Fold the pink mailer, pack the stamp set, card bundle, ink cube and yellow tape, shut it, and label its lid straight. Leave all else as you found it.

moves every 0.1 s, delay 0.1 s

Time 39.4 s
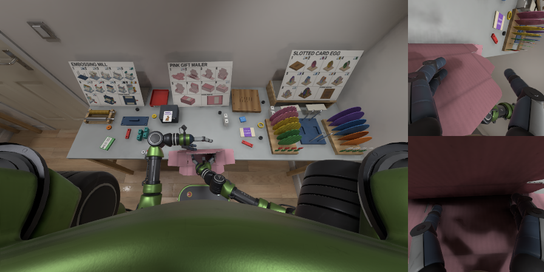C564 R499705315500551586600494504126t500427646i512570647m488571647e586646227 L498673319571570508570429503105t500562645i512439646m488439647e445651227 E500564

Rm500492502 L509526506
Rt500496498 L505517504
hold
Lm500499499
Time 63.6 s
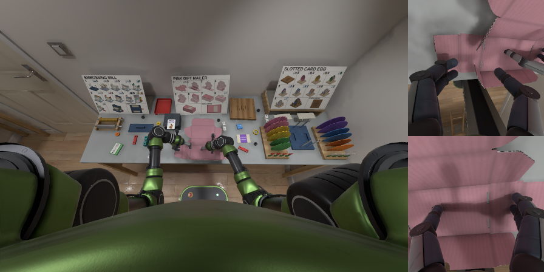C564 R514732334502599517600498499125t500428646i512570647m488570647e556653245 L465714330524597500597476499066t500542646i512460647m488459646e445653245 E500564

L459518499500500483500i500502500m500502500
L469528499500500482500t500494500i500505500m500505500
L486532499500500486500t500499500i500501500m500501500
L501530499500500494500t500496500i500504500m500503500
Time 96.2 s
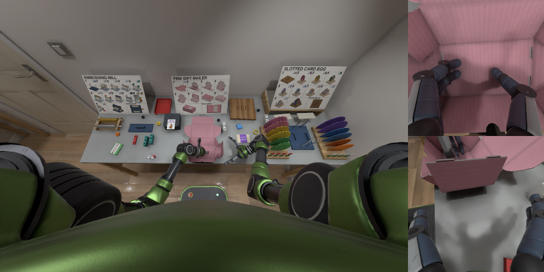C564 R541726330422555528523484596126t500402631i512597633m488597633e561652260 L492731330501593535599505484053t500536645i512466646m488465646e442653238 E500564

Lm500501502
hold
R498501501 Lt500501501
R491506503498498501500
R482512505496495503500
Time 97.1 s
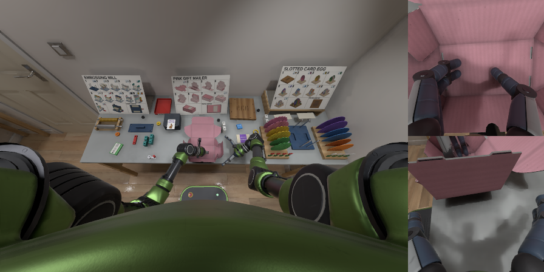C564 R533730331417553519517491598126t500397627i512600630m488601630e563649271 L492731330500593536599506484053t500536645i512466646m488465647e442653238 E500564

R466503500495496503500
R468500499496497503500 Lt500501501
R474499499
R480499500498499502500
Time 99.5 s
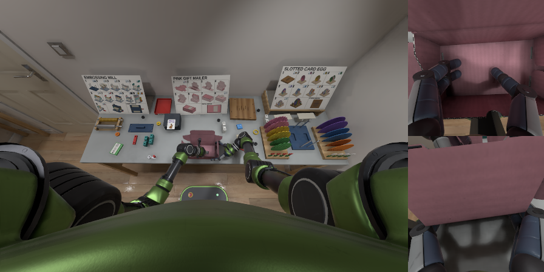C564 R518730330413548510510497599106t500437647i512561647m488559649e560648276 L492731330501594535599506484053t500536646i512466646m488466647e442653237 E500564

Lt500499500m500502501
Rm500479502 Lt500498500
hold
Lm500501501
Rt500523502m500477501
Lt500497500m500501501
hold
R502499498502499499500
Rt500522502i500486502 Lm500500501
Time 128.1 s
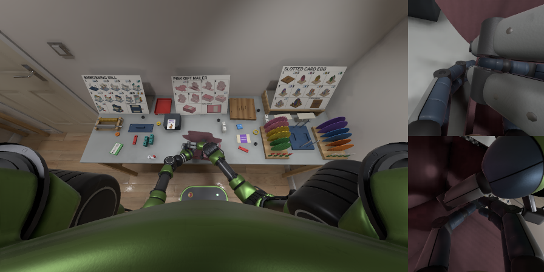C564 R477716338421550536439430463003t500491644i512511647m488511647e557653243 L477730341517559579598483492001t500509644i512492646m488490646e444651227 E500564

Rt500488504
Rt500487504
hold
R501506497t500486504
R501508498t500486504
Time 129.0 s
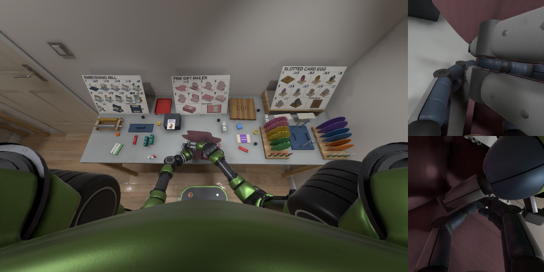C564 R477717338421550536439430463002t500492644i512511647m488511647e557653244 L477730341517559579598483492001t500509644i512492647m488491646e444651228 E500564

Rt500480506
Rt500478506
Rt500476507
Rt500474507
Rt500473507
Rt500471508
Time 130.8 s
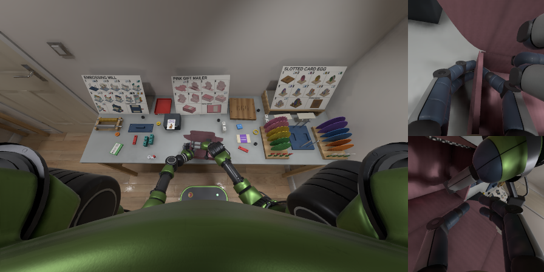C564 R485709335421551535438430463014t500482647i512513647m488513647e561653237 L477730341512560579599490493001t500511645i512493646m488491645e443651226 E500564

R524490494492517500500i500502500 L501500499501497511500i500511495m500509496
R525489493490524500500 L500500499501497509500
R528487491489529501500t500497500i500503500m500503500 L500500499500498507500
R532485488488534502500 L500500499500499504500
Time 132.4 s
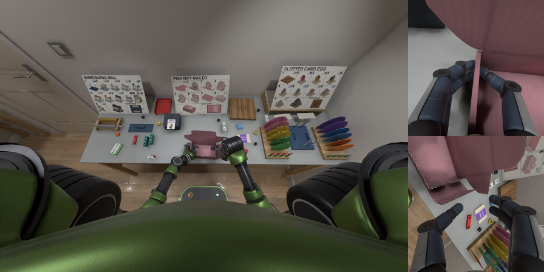C564 R531693327503579561523440577047t500467646i512532647m488532647e564650225 L477730341500560580600504497001t500510644i512493646m488492645e440651226 E500564

R520515523473533539500t500495500i500505500m500505500
R520517523472532541500
R520517523472531543500t500495500i500506500m500506500
R519517520473529543500
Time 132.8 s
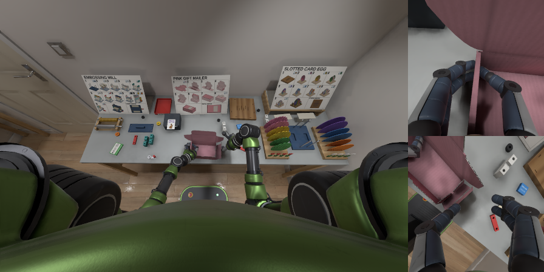C564 R537699333484592536569484571057t500462646i512537647m488536647e556653237 L477730341500560580600504497001t500510644i512493646m488492645e440651226 E500564

R518516516476528542500
R516516509479527539500
R514515498482529540500t500502500i500498500m500498500
R511514485483533543500t500508499i500493499m500493499
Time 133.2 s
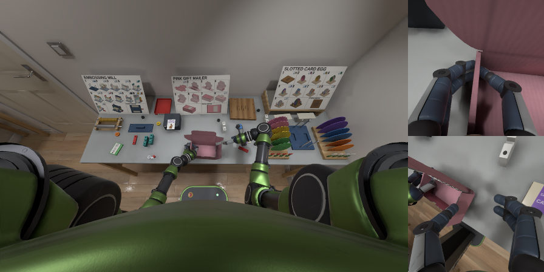C564 R542705338450584521582537543064t500459646i512540647m488540647e557653251 L477730341500560580600504497001t500510644i512493646m488492645e440651225 E500564

R509513476486535542500t500505500i500495500m500495500
R506512472489533537500t500504500i500497500m500497500
R496515477492525527500t500499500i500499500
R481521486t500499500
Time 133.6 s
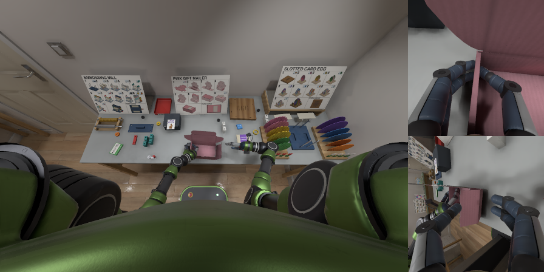C564 R545709331427560533564576505053t500465646i512535647m488535647e557653247 L477730341500560580600504497001t500510644i512493646m488492645e439651226 E500564

R475521495498506507500
R480515499
hold
hold
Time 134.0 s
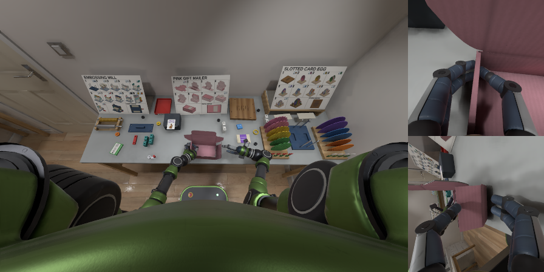C564 R538714329424553538557582498054t500464645i512535646m488535647e555653244 L477730341500560580600504497001t500510644i512493646m488492645e440651226 E500564

hold
hold
R495504493500503499500
R489507487500505499500
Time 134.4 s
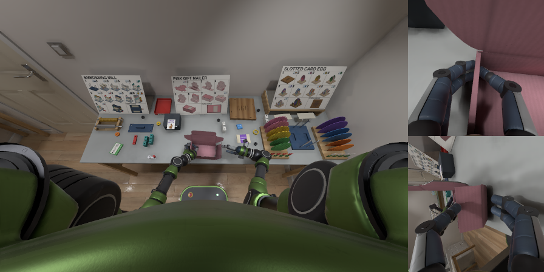C564 R538715329424553538557582498054t500464645i512535646m488535647e555653244 L477730341500560580600504497001t500510644i512493646m488492645e440651226 E500564

R481508487
R475504491
R470501496
R468501499
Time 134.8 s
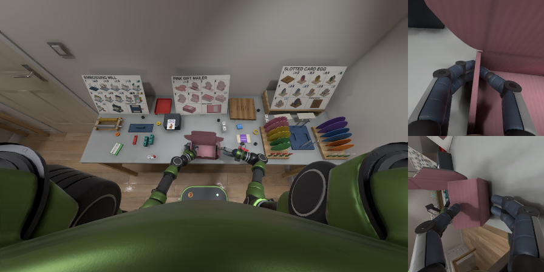C564 R532717326426554541557582495054t500464645i512535646m488535647e552653239 L477730341500560580600504497001t500510644i512493646m488492645e440651226 E500564

R469504501 Lm500511495
R471507501501501499500t500504500i500496500m500496500
R478505501501502490500t500505500i500495500m500495500
R485501500501503481500t500505500i500495500m500495500
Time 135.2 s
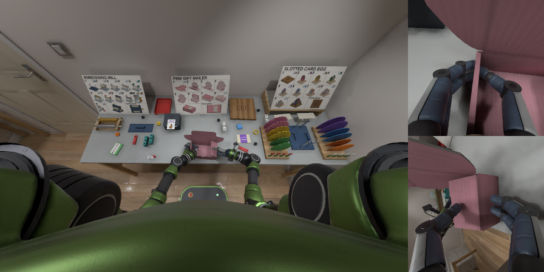C564 R522719327427555541558581495050t500466646i512533647m488533647e552653236 L477730341500560580600504497001t500510644i512493646m488492645e440651226 E500564

R490499500502504474500t500505500i500495500m500499500
R492501499503504473500t500505500i500495500
R494504499503504473500t500505500i500495500
R496506500503503473500t500505500i500495500
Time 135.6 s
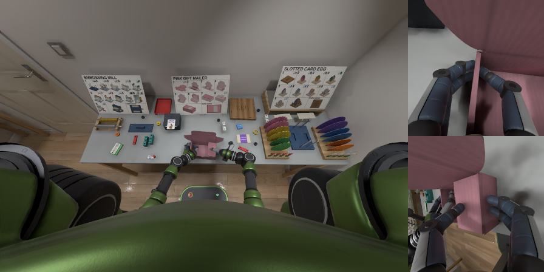C564 R519720327446572545578562494041t500472646i512527647m488532647e553651226 L477730341500560580600504497001t500510644i512493646m488492645e440651226 E500564

R498509499504503473500t500500499i500495500
R498509499506503474500t500502500i500499500m500498500
R499506499505503481500t500505499i500498499m500495499
Rt500504499i500499499m500496499
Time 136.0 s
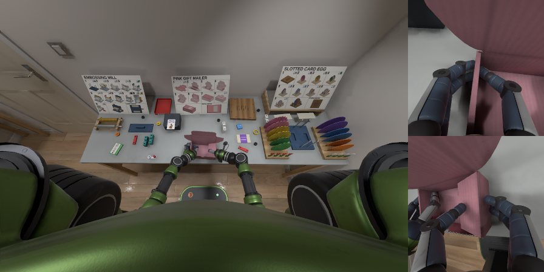C564 R518723327472582550593536493035t500474645i512523646m488531647e557649220 L477730341500560580600504497001t500510644i512493646m488492645e440651226 E500564

Rt500504499
Rm500499500
Ri500499500m500498500
Rt500501500m500499500
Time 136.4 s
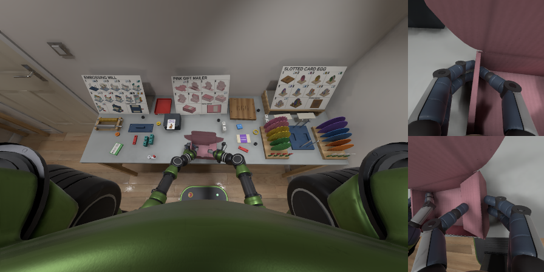C564 R518723327477583551595531492030t500478644i512522646m488527646e559649218 L477730341500560580600504497001t500510644i512493646m488492645e440651226 E500564

Rm500499500
R501504498502500495500t500503500i500497500m500498500
R503510496506502486500
R505515495511503478500t500504499i500497500m500498500
R507516495515503473500i500497500m500497500
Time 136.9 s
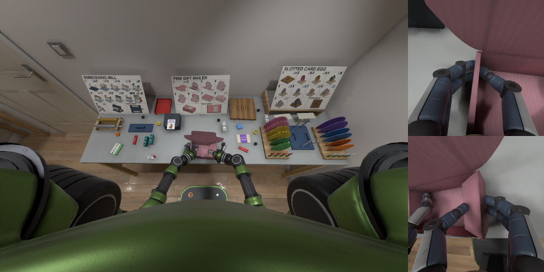C564 R519724327482583553596526492026t500480644i512520646m488525646e560649218 L477730341500560580600504497001t500510644i512493646m488492645e440651226 E500564

R507512496515502477500t500503500i500497500
R500499500500500501500t500504499i500497499m500497499
Rt500506499i500497499m500497499
Rt500507498i500496499m500496499
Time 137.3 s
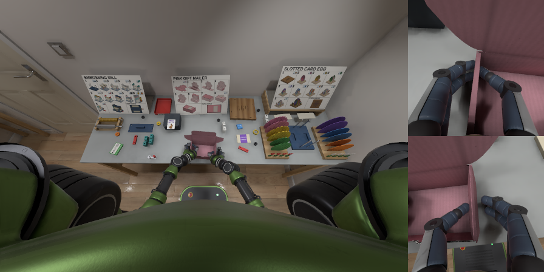C564 R521728326501577564600505492022t500481644i512517646m488522646e567648217 L477730341500560580600504497001t500510644i512493646m488492645e440651226 E500564

Rt500507498
Rt500507498i500496499m500496500
R500499499t500507497i500496499m500495499
Rt500508497i500495499m500495499
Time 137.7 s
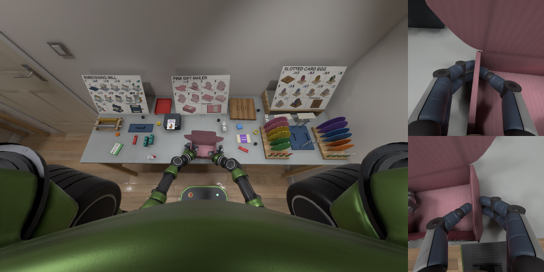C564 R520727326494580559599513492013t500485644i512513645m488519645e564648217 L477730341500560580600504497001t500510644i512493646m488492645e440651226 E500564

Rt500508497i500495499m500496499
R501500499501500498500t500509497i500494498m500496499
R502504498505500491500t500509497i500493498m500496499
R502506497509501486500t500510496i500493498m500495499
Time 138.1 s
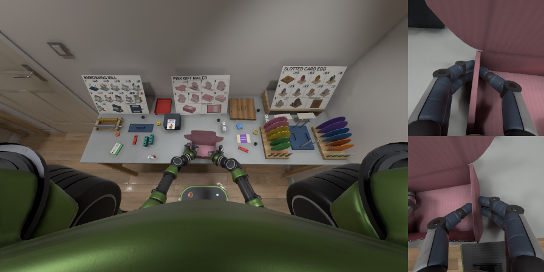C564 R520727326494580559599513492008t500488643i512512644m488514644e564648217 L477730341500560580600504497001t500510644i512493646m488492645e440651226 E500564

R502505497508500488500t500511496i500492498m500495499
R501502498506500493500t500512495i500492497m500496499
Rt500512495i500491497m500496499
Rt500512495i500490497m500496499
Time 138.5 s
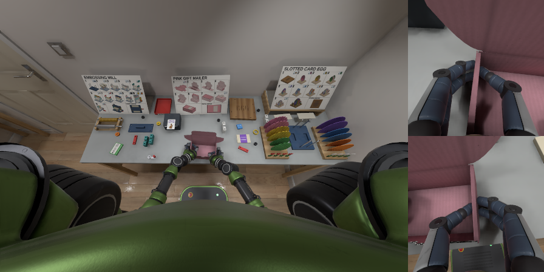C564 R521729326504575566600501492002t500490643i512509644m488510643e568648218 L477730341500560580600504497001t500510644i512493646m488492645e440651226 E500564

Rt500513494i500489496m500495499
Lm500510496
Rt500514494i500489495 L499499499499501500500t500492496i500508496m500505498
L499497496498504500500t500501500i500500501m500499500
L500489490494504500500t500502500i500498500m500498500
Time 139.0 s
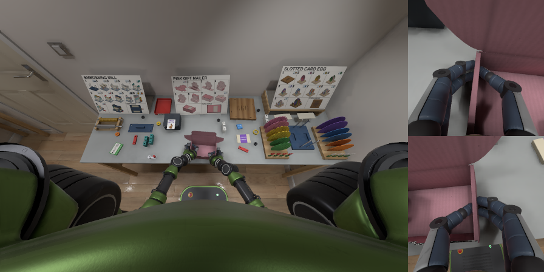C564 R521729326505574567600501492001t500491643i512509645m488509644e568648218 L477730341500560580600504497001t500511644i512492646m488492645e440651226 E500564

Ri500488495m500495498 L500477483488503502500t500502500i500497500m500497500
L500466477483501503500t500503500i500497499m500496500
L499459474479499503500i500496499m500496500
L505454475487504504500i500495499m500496499
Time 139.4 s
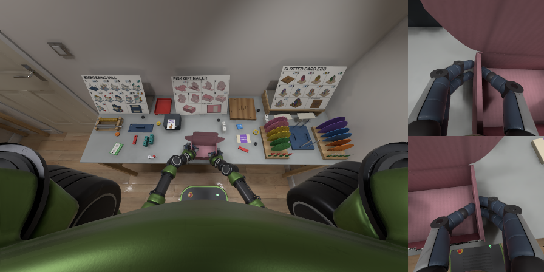C564 R521728326505575566600500492001t500492643i512510645m488511644e568648218 L478725336503568573600504492008t500514645i512488646m488488646e439650221 E500564

Rt500511495i500486494m500493497 L515451480501514505500i500496500m500498500
L521458482514525509500t500501500
L521473483522532514500m500499501
L514488480524535520500t500502501i500500501m500499501
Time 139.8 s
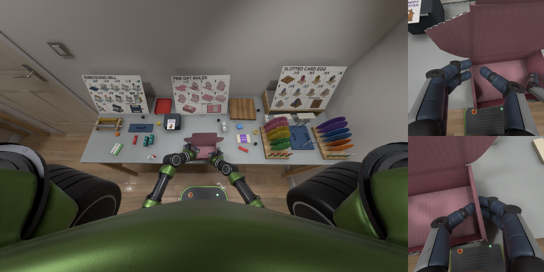C564 R521728326505575566600500492001t500492643i512509645m488511644e568648218 L481710329507572569598510480014t500516645i512484646m488485646e436647214 E500564

L508499477525536524500
L503504475525536527500
L501507472525536529500
L500508471524536531500
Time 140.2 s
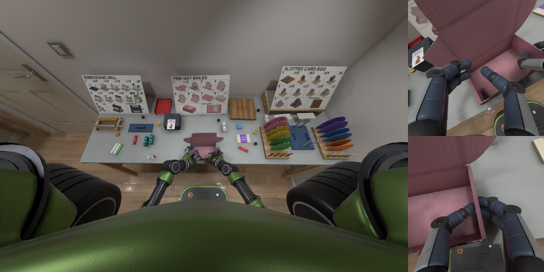C564 R521728326505575566600500492001t500492643i512509645m488511644e568648218 L485707322521554581577542452016t500517646i512484647m488484647e432644208 E500564

L499508471524536531500t500499500i500501500m500501500
L498507474522536531500t500497499i500502499m500502499
L498507478520536530500t500493498i500505499m500504499
L499505485518536530500t500498499i500502499m500501499
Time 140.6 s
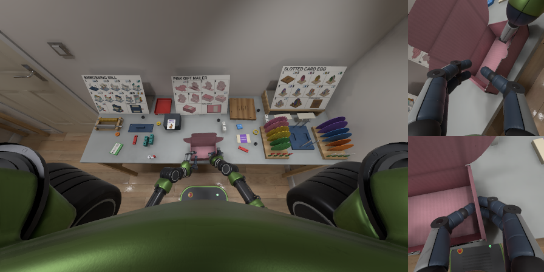C564 R521728326505575566600500492001t500492643i512509645m488511644e568648218 L485709313538542582534576445015t500517646i512485647m488485646e428641202 E500564

L501503493516536529500t500496499i500503499m500503499
L506499507516537529500t500503501i500498501m500499501
L514495523516538529500i500498501
L523493538518539529500t500503501
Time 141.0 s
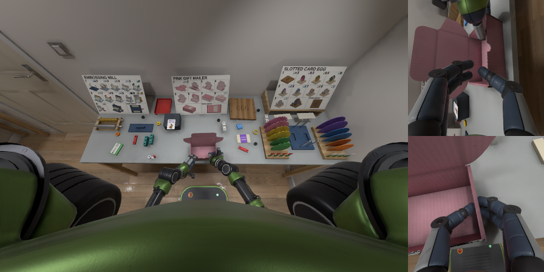C564 R521728326505575566600500492001t500492643i512509645m488511644e568648218 L486710310557542571485590458008t500513644i512487646m488487646e430641202 E500564

L531493547520540528500
L537494549521540526500
L542494547521540522500i500501500m500501500
L546501538523539513500t500498499i500502499m500502499
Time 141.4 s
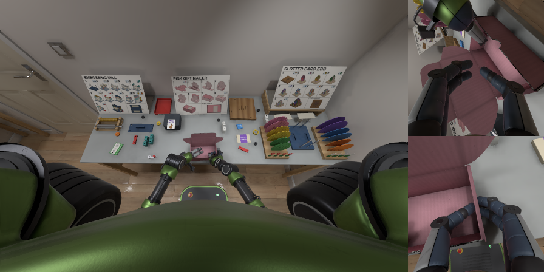C564 R521729326505575566600500492001t500492643i512509645m488511644e568648218 L495708323570549551446584495012t500515645i512486646m488486647e434648217 E500564

L550511526525539503500t500490496i500507497m500508497
L547517515522532497500t500497499i500502499m500503499
L539516508t500491497i500507498m500507498
L529512504t500503503i500499502m500498502
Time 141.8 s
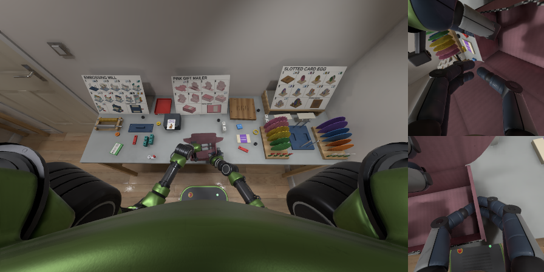C564 R521728326505575566600500492001t500492643i512509645m488511644e568648218 L511711333584545530446574540002t500510643i512490645m488490645e439652232 E500564

Rt500511495i500486493m500492497 L522510501502502499500t500498500i500502500m500502500
L514509499t500504502i500497502m500497502
L509508499t500503501
L504506499
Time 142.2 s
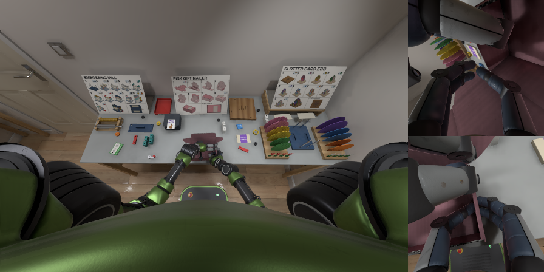C564 R521729326505575566600500492001t500492643i512509645m488511644e568648218 L519715334587542526450572548001t500509644i512491646m488491646e441653238 E500564

hold
hold
Lt500502501
Lt500503501
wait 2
L500503499t500504502
L500505499
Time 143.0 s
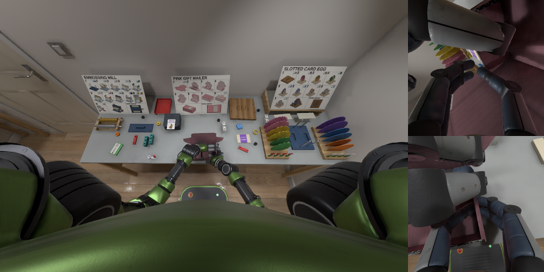C564 R521729326505575566600500492001t500492643i512509645m488511644e568648218 L520716334587542527450572548004t500511645i512489647m488489647e441653238 E500564

L501507500t500505502
L500509500
L500511499t500508503
L500512498t500510504
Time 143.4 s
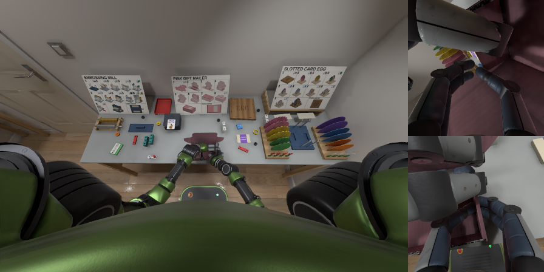C564 R521729326505575566600500492001t500492643i512509645m488511644e568648218 L521717334587542527450572549000t500507643i512489647m488489647e442653239 E500564

L500512497t500512505
L500512497t500515505
Rt500509496i500484492 Lt500518506
Lt500520507
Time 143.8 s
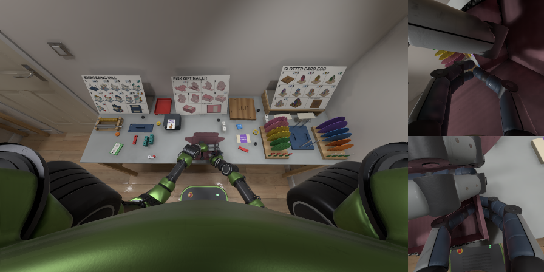C564 R521729326505575566600500492001t500493643i512510645m488511644e568648218 L521718335587541527451572549000t500503642i512489647m488489647e442653240 E500564

Lt500523507
Lt500525508
Lt500526508
L499509496t500528508
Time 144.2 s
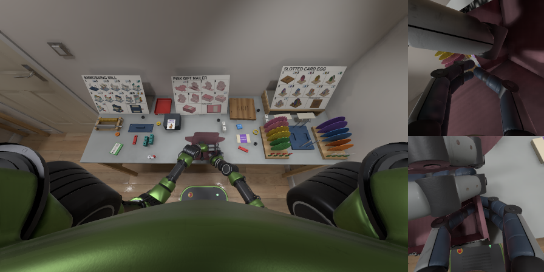C564 R521729326505575566600500492001t500492643i512510645m488511644e568648218 L521718335587541527451572549000t500504642i512489647m488489647e442653240 E500564

Lt500529507
Lt500530507
Rt500518490i500478488m500487494 L498503497t500531507
Rt500520489i500476487m500485493 L497493497t500532507
Rt500521488i500475486m500484493 L493487497t500535506i500498500m500497500
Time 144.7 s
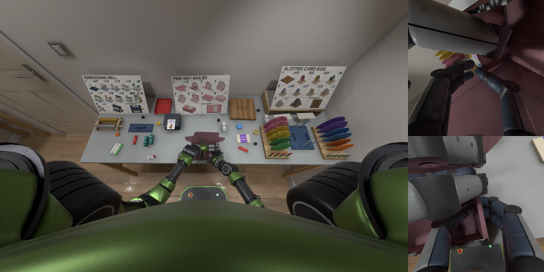C564 R521729326505575566600500492001t500492643i512510645m488510644e568648218 L521717335587541527451572549002t500508644i512489647m488489647e442653240 E500564

Ri500477488m500485494 L488485498t500533505
Rt500510495i500488495m500493497 L481487496t500524503i500498500m500498500
Rt500500499i500501500m500501500 L475486495t500493499i500496500m500496500
R500492499499500499500t500499500i500502500m500502500 L465486490496494502500t500485497i500492500m500492500
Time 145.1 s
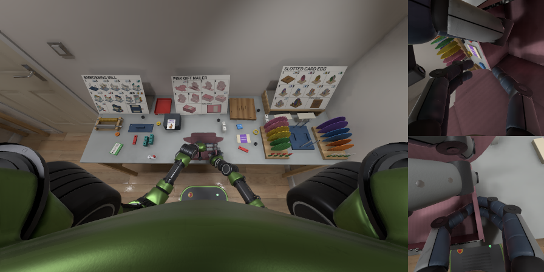C564 R521729326505575566600500492001t500491644i512509645m488510644e568648217 L517713333587542527450572548037t500541650i512487647m488487647e440653236 E500564

R500479498497500499500t500498500i500504500m500503500 L455485486490486506500t500482496i500495500m500495500
R500466495494500498500t500497500i500504500m500504500 L448482484485481512500t500498497i500488500m500489500
R501458491491500498500t500494501i500504501m500504501 L445480483483480519500t500501498i500493500m500493500
R504454485487500499500t500489501i500510501m500511501 L443477483483483527500t500506499i500492500m500492500
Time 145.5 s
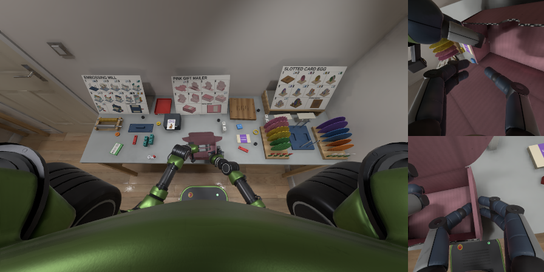C564 R521722325506577563600499492009t500488644i512513645m488514644e569647216 L502708329579552533439572532031t500525646i512478647m488478647e438651227 E500564

R508451480484500500500t500488501i500511501m500511502 L441474482482488535500t500507500i500492500m500492500
R515453476482501502500t500490501i500510501m500510502 L447473485483492537500t500507500i500492500m500492500
R522458475482501503500t500486501i500515501m500514501 L457476488485496533500t500513500i500486500m500486500
R522469479486501503500t500482500i500518500m500517500 L472482492489498524500t500513500i500486500m500486500
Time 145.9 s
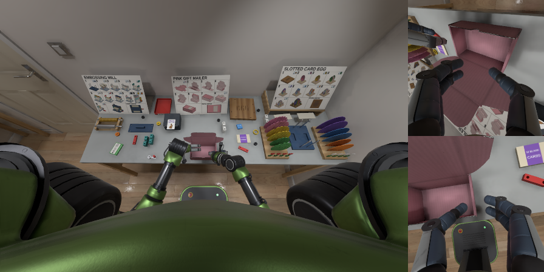C564 R524707319505587549600498493033t500475645i512524646m488526647e569645211 L483701324550582529413549511048t500533645i512468647m488468647e437651226 E500564

R514482487i500515500m500513500 L485490496494499514500t500510500
R506493494496500501500
Rt500497500
hold
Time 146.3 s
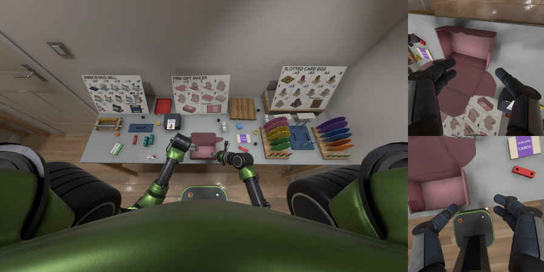C564 R528701314503592540600500492064t500459645i512540646m488540647e565644207 L478697322535591523406535507071t500545645i512456647m488456647e438652230 E500564

R500500499
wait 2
R501500499
L500501500
R501500500
hold
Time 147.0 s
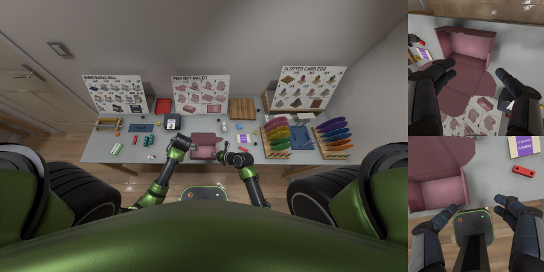C564 R528701314503592540600500492066t500458645i512541646m488540647e565644207 L478697322535591523406534507072t500545645i512456647m488456647e438652231 E500564

hold
hold
R505494507503499498500 L499495486t500505500i500495500m500495500
R511487516505498496500 L496491476500499501500t500514500i500487500m500487500
R519478528509496492500 L480494479500492503500t500520500i500481500m500481500
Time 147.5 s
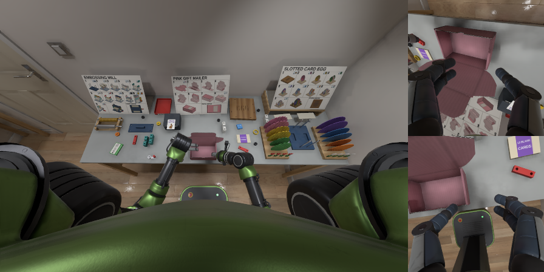C564 R529701314503592540600500493066t500458645i512541646m488540647e565644207 L478697322535591523406534507074t500546645i512455647m488455647e438652230 E500564

R526471535511495489500 L462502494500485507500t500515500
R532467537512495487500 L446509511500478509500
R536466535512495486500 L438513522501475511500
R538466533512496485500 L433514526500474512500
